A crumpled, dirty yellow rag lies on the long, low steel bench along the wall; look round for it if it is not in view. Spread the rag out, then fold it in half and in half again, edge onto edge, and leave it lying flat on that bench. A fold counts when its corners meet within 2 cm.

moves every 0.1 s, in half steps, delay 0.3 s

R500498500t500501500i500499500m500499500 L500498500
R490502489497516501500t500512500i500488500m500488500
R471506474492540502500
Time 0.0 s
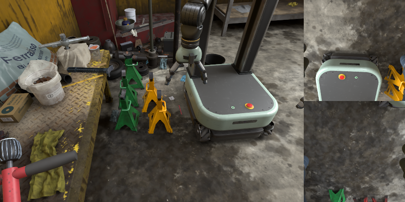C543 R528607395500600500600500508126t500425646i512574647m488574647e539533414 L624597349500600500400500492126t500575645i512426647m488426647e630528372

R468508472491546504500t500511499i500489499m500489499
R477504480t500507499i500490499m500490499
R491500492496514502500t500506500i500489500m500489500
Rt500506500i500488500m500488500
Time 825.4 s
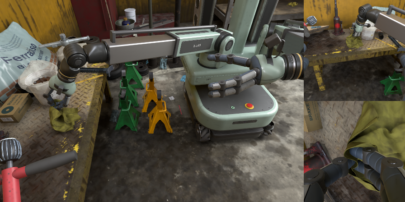C543 R398619379442581492582558501000t500494646i512502647m488504648e454574397 L536566348404518520520500598126t500575645i512426647m488426647e605562358

R503492518487522490500
R503492518484520491500
R503494518484520491500
R503494518484522491500
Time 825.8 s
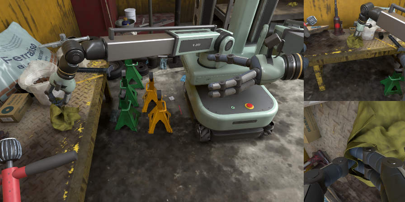C543 R399619382446584492584553486000t500494646i512502647m488504648e453573399 L536566348404518520520500598126t500575645i512426647m488426647e605562358

R503494518485522489500
R503494518487522490500
R502496517487520490500
R502496513490514494500
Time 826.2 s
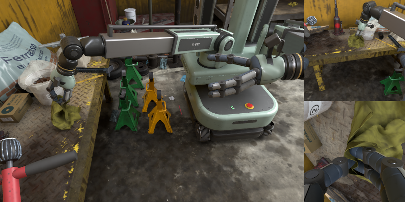C543 R399619385450586491584546472000t500494646i512502647m488504648e451571403 L536566348404518520520500598126t500575645i512426647m488426647e605562358

hold
hold
hold
hold
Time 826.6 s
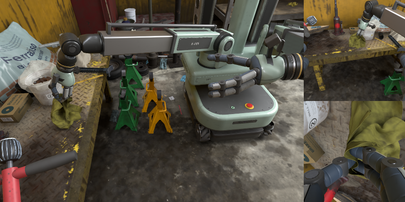C543 R399618387453588490582539459000t500494646i512502647m488504648e450570405 L536566348404518520520500598126t500575645i512426647m488426647e605562358

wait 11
R502496504495508497500
R502496508492514493500
R504496514489520491500
R504496514487522490500
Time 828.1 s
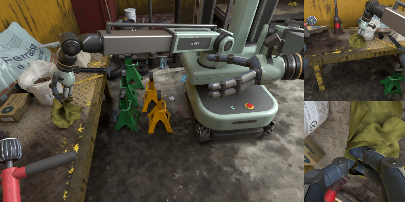C543 R399618388453588489582538458000t500494646i512502647m488504648e449570406 L536566348404518520520500598126t500575645i512426647m488426647e605562358

R504496514485522489500
R504496514485522489500
R503496515485522489500
R504496516485522489500
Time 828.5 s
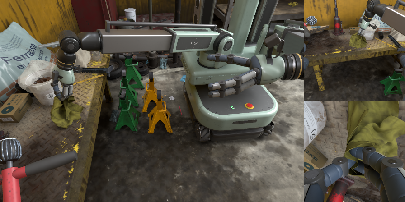C543 R400618390457589489578531446000t500494646i512502647m488504648e448569408 L536566348404518520520500598126t500575645i512426647m488426647e605562358

R504496516485522489500
R505496515485522489500
R504496514487522490500
R504496514487522490500
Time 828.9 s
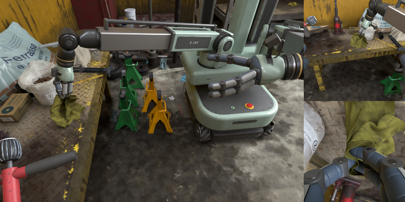C543 R400618392461591486573521435000t500494646i512502647m488504648e446568411 L536566348404518520520500598126t500575645i512426647m488426647e605562358

R504496516486520487500
R504496516485520486500
R504496516484520488500
R504498516484520488500
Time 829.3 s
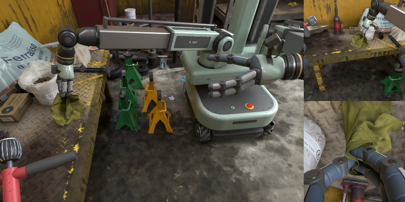C543 R401618395465592484565512425000t500494646i512502647m488504648e445568414 L536566348404518520520500598126t500575645i512426647m488426647e605562358

R506498517484520488500
R506498517485518486500
R506498517485518486500
R504498516484520488500
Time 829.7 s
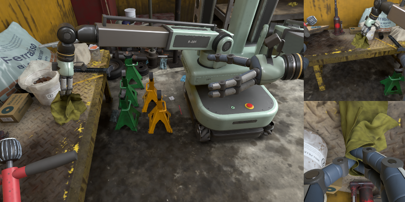C543 R401618397469593479556500417000t500494646i512502647m488504648e443567419 L536566348404518520520500598126t500575645i512426647m488426647e605562358

R504498516484520488500
R505498515484520488500
R506498517485520486500
R506498517485518486500
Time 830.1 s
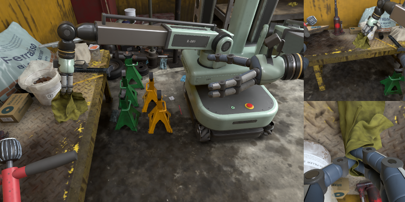C543 R402619400473593474546488412000t500494646i512502647m488504648e442567424 L536566348404518520520500598126t500575645i512426647m488426647e605562358

R506500517483516485500
R507500516483514485500
R506502517481514484500
R507502516481514484500
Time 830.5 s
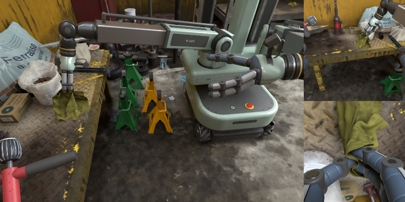C543 R403619403477592468534477409000t500494646i512502647m488504648e441568429 L536566348404518520520500598126t500575645i512426647m488426647e605562358

R507502516481514484500
R507502516482512483500
R507502516482512483500
R507502516481512484500
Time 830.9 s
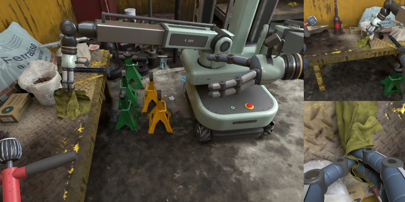C543 R404619405483590460524465410000t500494646i512502647m488504648e439570435 L536566348404518520520500598126t500575645i512426647m488426647e605562358

R506502517481512484500
R507502516481512484500
R506500510486508487500
hold
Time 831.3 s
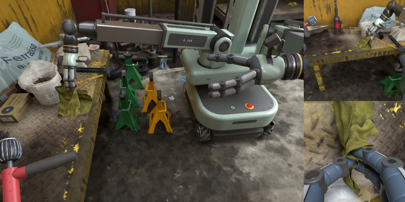C543 R405620408488587452514453413000t500494646i512502647m488504648e437572441 L536566348404518520520500598126t500575645i512426647m488426647e605562358

R502498501
hold
hold
hold
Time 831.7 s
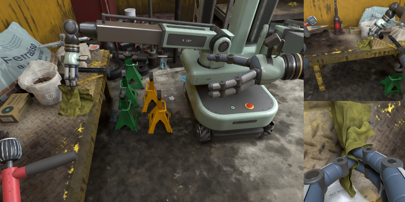C543 R406621409491584446507447416000t500494646i512502647m488504648e436574446 L536566348404518520520500598126t500575645i512426647m488426647e605562358

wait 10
R502498504
R503502511499498497500
R503506518497496494500
R504512525496494491500
R504516528494494490500
R504518528493496491500
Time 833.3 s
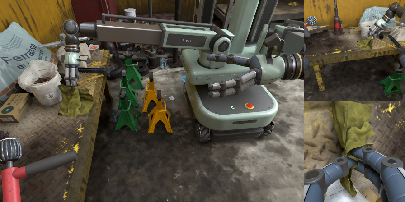C543 R406621410492584446507447416000t500494646i512502647m488504648e436575447 L536566348404518520520500598126t500575645i512426647m488426647e605562358

R504520525494496494500
R504522525496496495500
R503524523496496495500
R504526521
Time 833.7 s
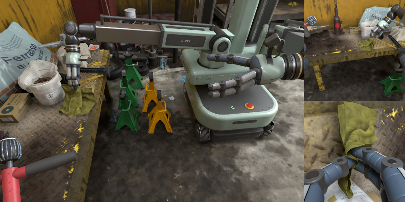C543 R407624414498582443507444418000t500494646i512501647m488504648e433578452 L536566348404518520520500598126t500575645i512426647m488426647e605562358

R504526521499498495500
R502526520499498495500
R502528520500496496500
R502528517
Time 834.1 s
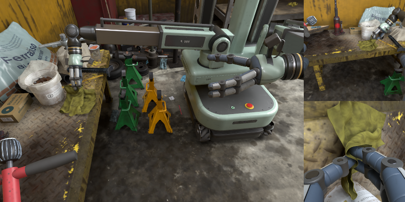C543 R407628418501581441507441419000t500494646i512501647m488504648e431582456 L536566348404518520520500598126t500575645i512426647m488426647e605562358

R501524514501498498500
R500520512503500499500
R501516510503500499500
R499512509503500499500
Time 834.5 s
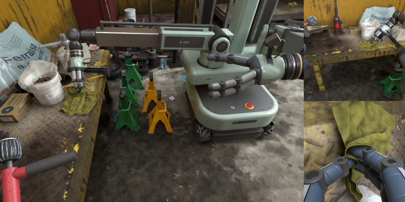C543 R408634421504581441507441420000t500494646i512501647m488504648e430587459 L536566348404518520520500598126t500575645i512426647m488426647e605562358

R501508505
R501502503
hold
hold
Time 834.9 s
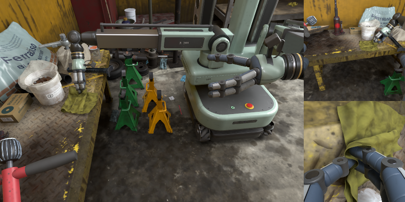C543 R408637423505581442506442419000t500494646i512501647m488504648e430589460 L536566348404518520520500598126t500575645i512426647m488426647e605562358

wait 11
R501496498506490506500
R501496498514480513500
R502496497519472516500
R502496497520470517500
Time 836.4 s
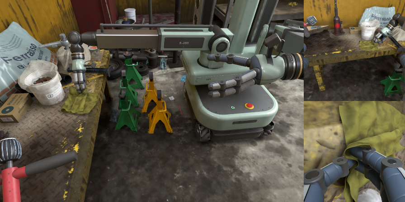C543 R407638423505582442506442419000t500494646i512501647m488504648e429590461 L536566348404518520520500598126t500575645i512426647m488426647e605562358

R502498497520470517500
R502496497519470518500
R502496497519468518500
R503496495519468518500
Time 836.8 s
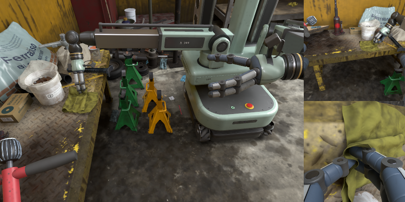C543 R408638423506587451521450416000t500494646i512501647m488504648e429587456 L536566348404518520520500598126t500575645i512426647m488426647e605562358

R502496497520470517500
R502498497520470517500
R503498495520470517500
R504498498519468518500
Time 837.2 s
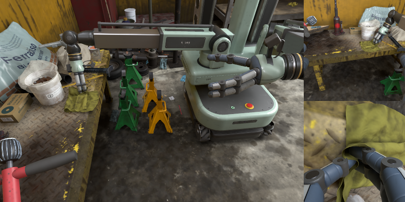C543 R408638423505592462541463417000t500495646i512501647m488504648e430584450 L536566348404518520520500598126t500575645i512426647m488426647e605562358

R504498498519468518500
R504498498518470517500
R502498497514480513500
hold
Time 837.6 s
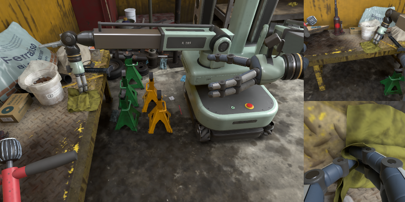C543 R408638423501596473558477422000t500495645i512501647m488504648e432582444 L536566348404518520520500598126t500575645i512426647m488426647e605562358

hold
hold
hold
Ri500507500
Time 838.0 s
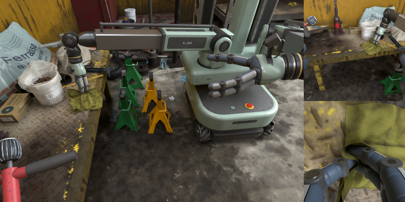C543 R408638422497598481570488429000t500495645i512501647m488504648e434581440 L536566348404518520520500598126t500575645i512426647m488426647e605562358

hold
Ri500515505
Ri500515505
Ri500515504
Ri500516503
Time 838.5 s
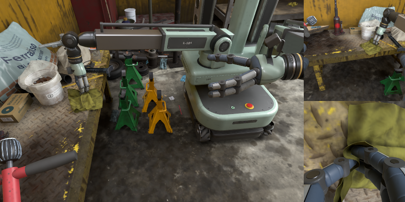C543 R408638422496598481570489429000t500497645i512505647m488505648e434581440 L536566348404518520520500598126t500575645i512426647m488426647e605562358

Ri500516503
Ri500516502
Ri500516501
Ri500516501
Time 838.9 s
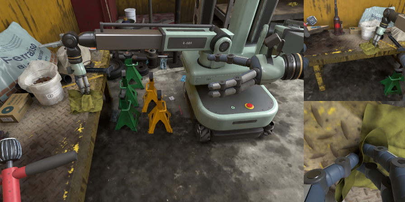C543 R408638422496598481570489429000t500498645i512521651m488505648e434581440 L536566348404518520520500598126t500575645i512426647m488426647e605562358

Ri500516500
Ri500516499
Ri500516498
Ri500516498
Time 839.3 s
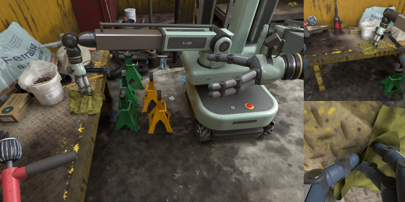C543 R408638422497598481570489429006t500498644i512536653m488505648e434581440 L536566348404518520520500598126t500575645i512426647m488426647e605562358

Ri500516497
Ri500516496
Ri500513496
Ri500510496
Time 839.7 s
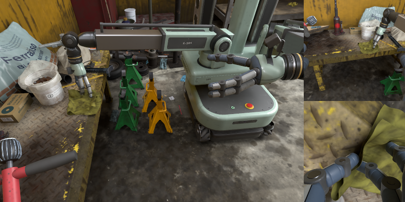C543 R408638422497598481570489429015t500498644i512555652m488505648e434582440 L536566348404518520520500598126t500575645i512426647m488426647e605562358

hold
Rt500511493m500488494
Rt500492499m500506499
hold
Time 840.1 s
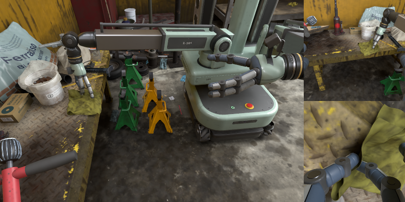C543 R408638422496598481570489429023t500498644i512571648m488505648e434582440 L536566348404518520520500598126t500575645i512426647m488426647e605562358

Rt500490500m500507499
Rt500487502m500506500
Rt500486502
Rt500487501
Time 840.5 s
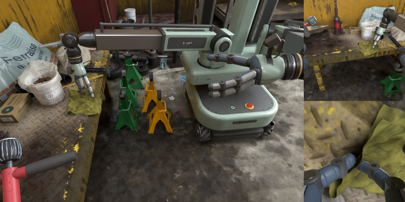C543 R408638422496598481570489429033t500492643i512574646m488509647e434581440 L536566348404518520520500598126t500575645i512426647m488426647e605562358

Rt500492501
hold
hold
R502494501t500499500
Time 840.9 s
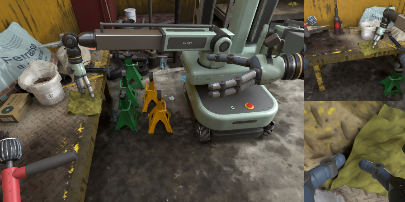C543 R408638422496598481570489429050t500477645i512574646m488514647e434581440 L536566348404518520520500598126t500575645i512426647m488426647e605562358

R504482500
R504470500
R507462500
R511462497
R514464496
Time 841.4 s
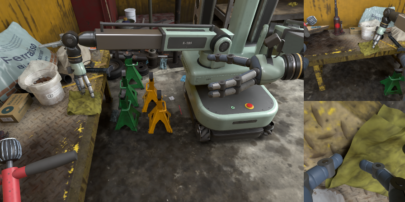C543 R408637423496598481570489429053t500474646i512574646m488514647e435581440 L536566348404518520520500598126t500575645i512426647m488426647e605562358

R514462496
R513462498
R513466498
R510474499
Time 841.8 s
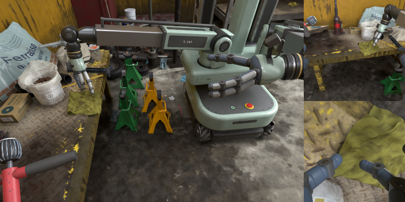C543 R410631422496598481570489429053t500474646i512574646m488514647e436576439 L536566348404518520520500598126t500575645i512426647m488426647e605562358

hold
hold
hold
hold
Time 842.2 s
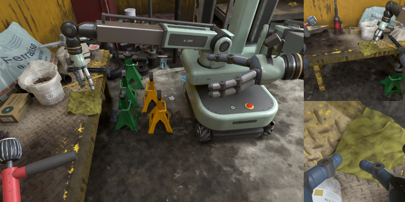C543 R412626422496598481570489429053t500474646i512574646m488514647e438572439 L536566348404518520520500598126t500575645i512426647m488426647e605562358

R501494494499514495500t500495500i500488500m500515500
R501492487494530490500
R503488479491546483500i500489500
R505486475489556480500i500489500
R504486473488564477500i500489500
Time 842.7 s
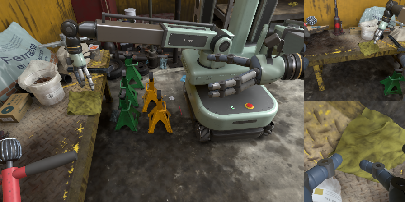C543 R412626422497598481569488428053t500473646i512571647m488516647e438571439 L536566348404518520520500598126t500575645i512426647m488426647e605562358

R506486471486570476500i500489500
R505486468485576475500i500489500
R507488465484580472500i500489500
R508490463484584472500i500489500
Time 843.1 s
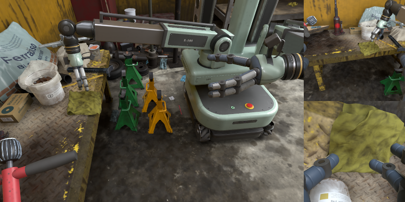C543 R412624418501597476543478412056t500469646i512556647m488529647e436570438 L536566348404518520520500598126t500575645i512426647m488426647e605562358

R508492463483586469500i500489500
R508496463483590469500i500488500
R508498463481590468500t500502500i500499500m500499500
R509502461481590468500t500507499i500498500m500495499
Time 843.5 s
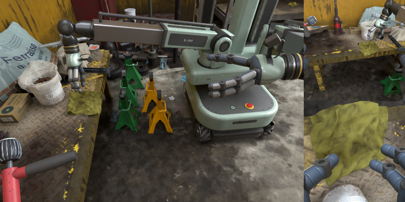C543 R413623412503594467496467406050t500469646i512543647m488529647e435570438 L536566348404518520520500598126t500575645i512426647m488426647e605562358

R509504461481590468500t500501500i500498500m500499500
R509508461483588469500t500498500i500494500m500501500
R509510461483586469500
R510514464484582472500
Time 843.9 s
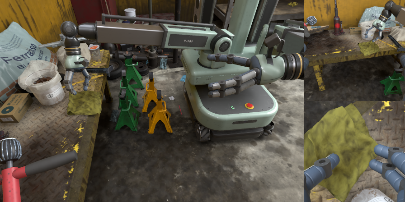C543 R414623405499590457445464425044t500471645i512536647m488528647e438572438 L536566348404518520520500598126t500575645i512426647m488426647e605562358

R509514466486578473500
R508514470486572476500
R508514470487568479500
R506512474488560481500
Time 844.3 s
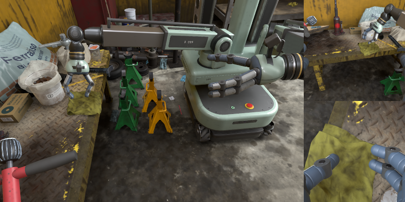C543 R415625399492587451411472465043t500470645i512531647m488529647e444576436 L536566348404518520520500598126t500575645i512426647m488426647e605562358

R506510478490550482500
R504506486493532489500
hold
R502498497498506499500
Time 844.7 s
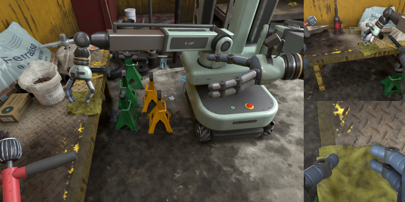C543 R416627394483584449402483506043t500470645i512530647m488529647e450580432 L536566348404518520520500598126t500575645i512426647m488426647e605562358

hold
hold
hold
R497518498t500502500i500497500m500498500
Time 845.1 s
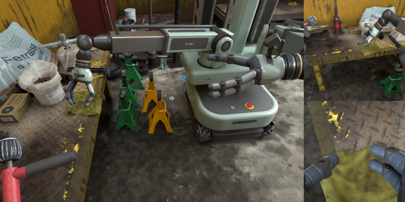C543 R416629392480584449403489520043t500470645i512530647m488529647e452581431 L536566348404518520520500598126t500575645i512426647m488426647e605562358

R492540493t500507499i500494499m500495499
R492550490t500503499i500497499m500498499
R493542489t500500501i500499500m500500501
R497530494t500498501m500502501
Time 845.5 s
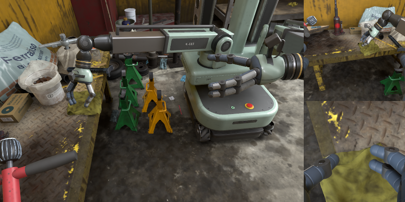C543 R416630391480584449403489520041t500470645i512529647m488528647e452582431 L536566348404518520520500598126t500575645i512426647m488426647e605562358

R499520497
R500512500
R500506500
R500504500
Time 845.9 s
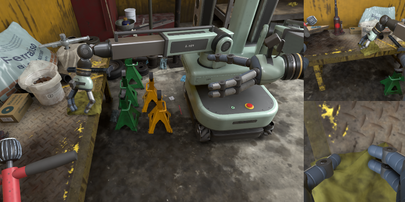C543 R415637390480584449403489520038t500472646i512527647m488527647e451588429 L536566348404518520520500598126t500575645i512426647m488426647e605562358

R500504500502502501500t500499500
hold
hold
hold
R497502498500490500500t500493500i500506500m500506499
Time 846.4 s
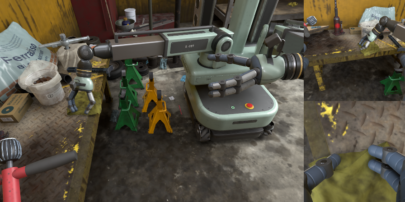C543 R415638390480584449403489520038t500472646i512527647m488527647e451590429 L536566348404518520520500598126t500575645i512426647m488426647e605562358

R495502497499482497500t500485500i500512500m500514499
R490502497499478497500t500483500
R490502497499478497500t500484500m500508500
R490500497499480497500t500495500
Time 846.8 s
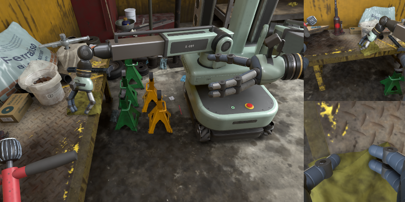C543 R414638390481584449402489518042t500471645i512529647m488530647e450590429 L536566348404518520520500598126t500575645i512426647m488426647e605562358

R490500497499482497500t500502500m500501501
R491500495499484497500i500497499m500498500
R491500495499486497500t500509500i500493499m500494500
R493500496499488497500t500512499i500490499m500491500
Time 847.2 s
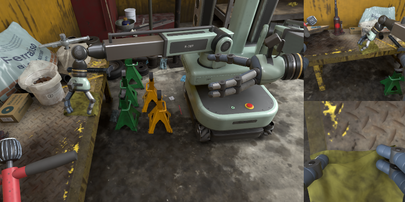C543 R413639389489584446401491506066t500455645i512539647m488539646e444590430 L536566348404518520520500598126t500575645i512426647m488426647e605562358

R496500495t500509499
Rt500507499i500496500m500494500
Rt500506499i500499500m500496500
Rt500505500i500501501m500497501
